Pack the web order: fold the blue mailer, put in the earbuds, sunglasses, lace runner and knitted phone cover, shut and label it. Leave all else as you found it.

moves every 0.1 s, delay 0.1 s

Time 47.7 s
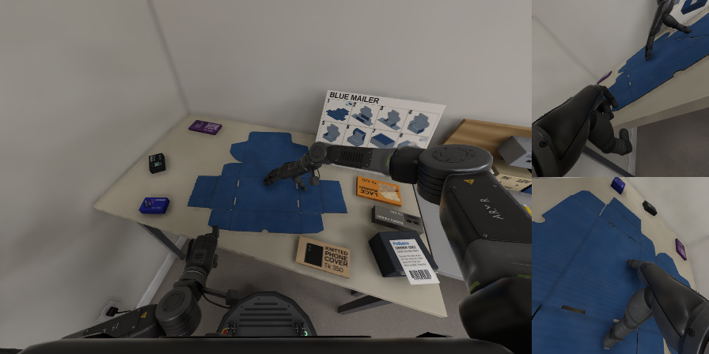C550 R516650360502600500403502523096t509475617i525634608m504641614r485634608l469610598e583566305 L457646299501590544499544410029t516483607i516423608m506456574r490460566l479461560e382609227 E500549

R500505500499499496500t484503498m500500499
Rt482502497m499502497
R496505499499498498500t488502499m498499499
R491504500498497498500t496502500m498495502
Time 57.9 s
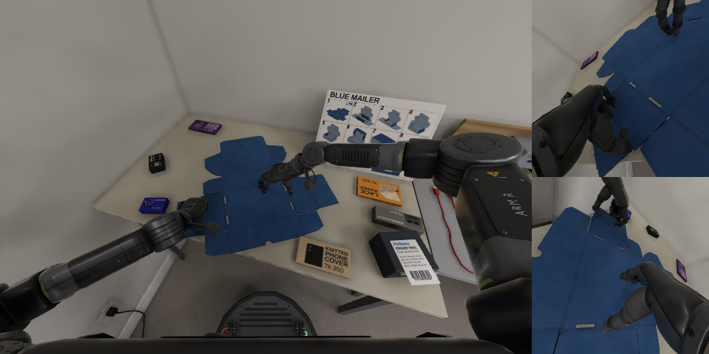C550 R505639347498600500401498512092t515492624i521597627m504601626r487602621l472601604e587560304 L444645321502599514496514401029t516483607i516423608m506456574r490460566l479461560e375598248 E500549

R500500515500493499500 L524500477508506499500
R501504509500496499500 L524501477507507499500
R501508502 L523501477507507499500
R501509499e496503501 L524501476508507499500e505508486
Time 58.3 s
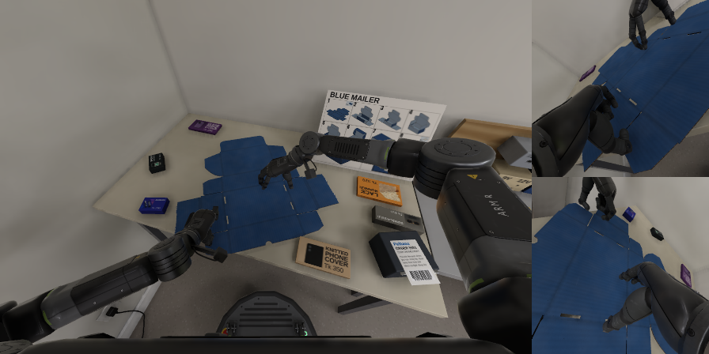C550 R506640353500600499400500503092t515492624i521597627m504601626r487602621l472601604e581564305 L453645313505597524487525404029t516483607i516423608m506456574r490460566l479461560e377602242 E500549

R501510499e497504500 L523500476508506499500
R501510500e497505500 L523500477508506499500
R500511499 L523501477508507498500
R500510500 L524501477508507498500
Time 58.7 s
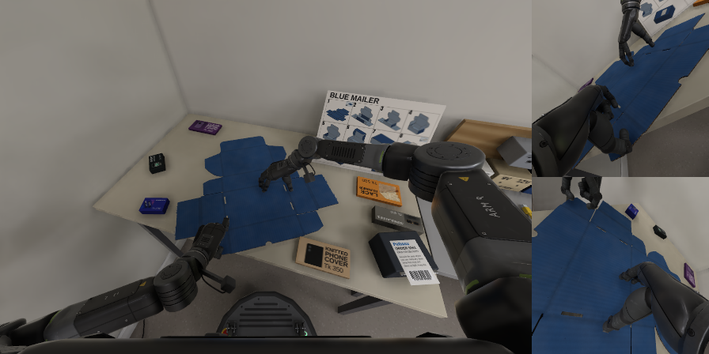C550 R506644353500600500400500502092t515492624i521597627m504601626r487602621l472601604e580566306 L463646304508594534479535409029t516483607i516423608m506456574r490460566l479461560e379606236 E500549

R501511500 L520502480506506499500
R501515500 L512506489504504499500
R501517499i500506498 L504510498
R502517498i500507498m499501501 L500512504
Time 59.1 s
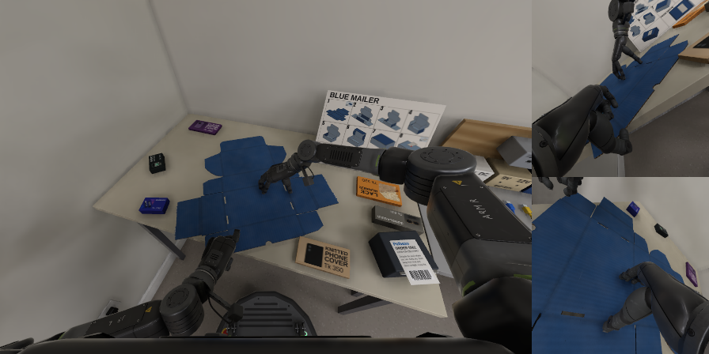C550 R505648354499600500400499503091t515492624i521597627m505600625r487602621l472601604e579569306 L471647297513590541472544414029t516483607i516423608m506456574r490460566l479461560e382610230 E500549

Ri500508497 L499512506
R502516499 L498512506
Rt501502501i501505498m498502502 L499510505
Ri501506497m498503502
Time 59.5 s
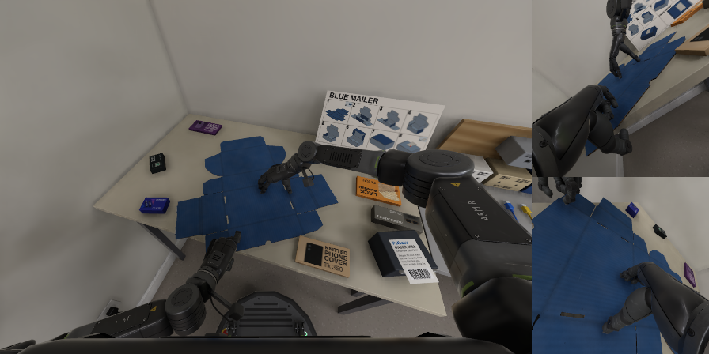C550 R505648355498600501400498503094t515491624i521600626m505599624r487602621l472601604e579570306 L471652298514590542472544415029t516483607i516423608m506456574r490460566l479461560e383610231 E500549

Rt500503501i501506497
Rt500504501i500508496m497504503 L500500502
Ri500508496m497505503
Rt500504501i500504498
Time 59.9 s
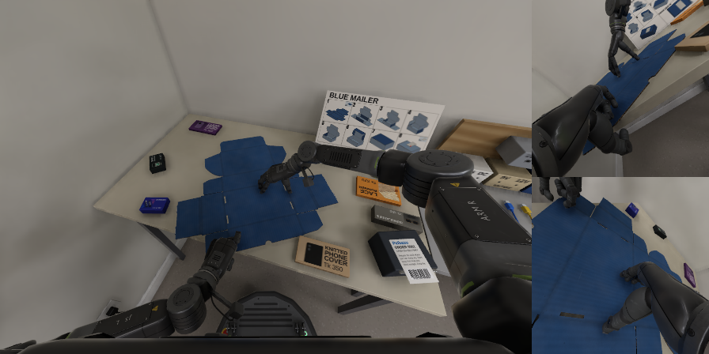C550 R505648355498600501400498503095t515491624i521603625m505599624r487602621l472601604e579570306 L470653299514590542472544415029t516483607i516423608m506456574r490460566l479461560e383611231 E500549

Rt500504501i500499500
Rt500504501i500497501m496506502
Rt500505501 L500500504
hold
